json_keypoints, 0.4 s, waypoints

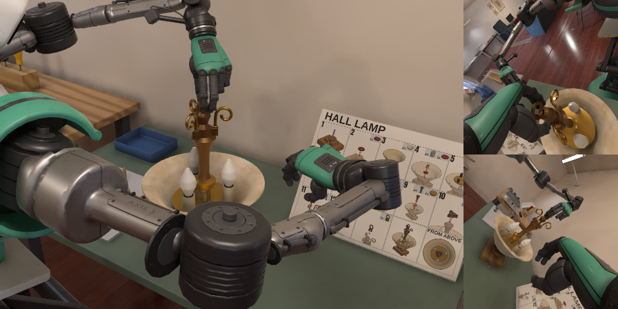R 491 -340 991, 34 47 -81, 0 86 50, 28, tips 15 25 124, 24 68 125, 6 69 125, -10 40 66, -21 39 60. L 494 -68 1084, 0 1 -100, 45 89 1, 33, tips 15 -23 124, 24 -71 125, 7 -72 125, -10 -41 60, -22 -40 54. Base. Camera -200 -813 1504, 64 61 -47, 69 -72 1
{"right": {"points": [449.7, -396.5, 1088.7, 491.0, -360.7, 979.2, 491.0, -319.1, 1003.3], "thumb": [15.0, 25.1, 124.1], "index": [23.9, 67.7, 125.1], "middle": [6.2, 68.5, 125.3], "ring": [-9.7, 39.9, 65.9], "little": [-21.1, 38.7, 59.9]}, "left": {"points": [494.3, -69.9, 1203.8, 506.5, -44.6, 1084.2, 482.4, -92.0, 1083.5], "thumb": [15.2, -23.3, 123.6], "index": [23.7, -70.7, 125.2], "middle": [7.4, -72.3, 125.2], "ring": [-10.3, -41.3, 59.5], "little": [-21.6, -39.8, 53.9]}, "base": [0.0, 0.0, 0.000]}

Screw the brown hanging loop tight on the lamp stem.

{"right": {"points": [449.0, -396.2, 1089.3, 490.3, -360.6, 979.7, 490.4, -318.7, 1004.0], "thumb": [15.1, 24.9, 124.1], "index": [23.9, 67.3, 125.0], "middle": [6.2, 68.6, 125.3], "ring": [-9.7, 39.9, 65.8], "little": [-20.8, 38.6, 60.0]}, "left": {"points": [491.7, -69.2, 1204.8, 481.8, -43.9, 1085.0, 502.3, -92.6, 1084.7], "thumb": [15.2, -22.8, 124.5], "index": [23.7, -70.5, 125.2], "middle": [6.9, -70.3, 125.1], "ring": [-10.3, -39.2, 64.3], "little": [-21.6, -38.7, 58.6]}, "base": [-0.1, 0.2, 0.000]}
